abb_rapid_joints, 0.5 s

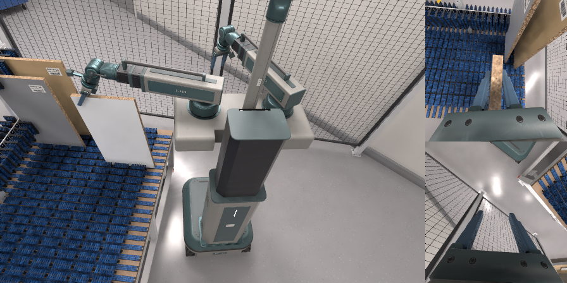R joints -25 30 38 0 -80 0, 514 45 1083, 16 7 -98, -41 91 0, 60. L joints 76 32 32 -2 -61 -167, 185 736 1109, 9 48 -87, 100 -5 8, 22. Torso joints 828. Camera -801 306 2076, 60 -14 -79, -10 -99 10
T_ROB_R: MoveAbsJ [-24.8,30.1,38.4,-0.1,-80.0,0.3], vmax, fine, tool0;
T_ROB_R: g_MoveTo 59.7;
T_ROB_L: MoveAbsJ [76.1,31.8,31.8,-1.6,-60.6,-167.2], vmax, fine, tool0;
T_ROB_L: g_MoveTo 22.1;
Set_torso [827.9];

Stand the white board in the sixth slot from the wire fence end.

T_ROB_R: MoveAbsJ [-24.8,29.9,38.2,-0.1,-80.0,0.2], vmax, fine, tool0;
T_ROB_L: MoveAbsJ [75.9,35.2,35.2,-2.1,-60.0,-166.7], vmax, fine, tool0;
T_ROB_L: g_MoveTo 0.0;
